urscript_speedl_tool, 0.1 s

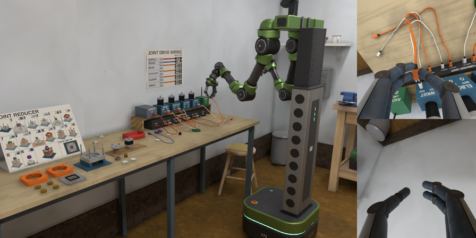R 768 273 2899, -22 59 77, -87 23 -43, 25, tips 0 -21 145, 12 20 146, -12 20 146. L 250 419 2494, -5 99 10, -91 0 -42, 6, tips 0 11 145, 12 -12 146, -12 -12 147. Base. Camera 1443, 0 24 97, 100 0 0

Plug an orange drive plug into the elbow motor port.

speedl(in_tool([0.000, 0.000, 0.000, 0.00, 0.00, 0.00]), a=5) # right
rq_move(206) # right
set_thumb([0.000, 0.000, 0.000]) # right
set_index([0.000, 0.000, 0.000]) # right
set_middle([0.000, 0.000, 0.000]) # right
speedl(in_tool([0.032, 0.224, 0.037, -0.04, 0.03, -0.52]), a=5) # left
rq_move(255) # left
set_thumb([0.000, 0.000, 0.000]) # left
set_index([0.000, 0.000, 0.000]) # left
set_middle([0.000, 0.000, 0.000]) # left
set_base([0.000, 0.000, 0.00])
